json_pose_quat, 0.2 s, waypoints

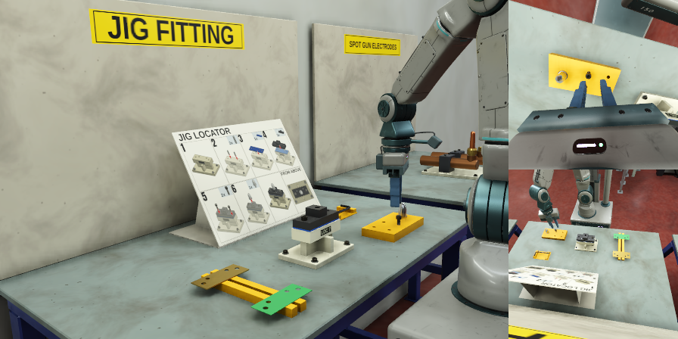R 347 -165 84, -1 1 -100, -33 94 1, 26. Camera -159 858 376, 68 -71 -18, -73 -69 -4
{"arm": {"position": [0.347, -0.165, 0.084], "rotation": [0.007, 0.167, -0.986, -0.005], "gripper": 0.026}}

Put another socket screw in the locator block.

{"arm": {"position": [0.343, -0.176, 0.064], "rotation": [0.005, 0.225, -0.974, -0.001]}}
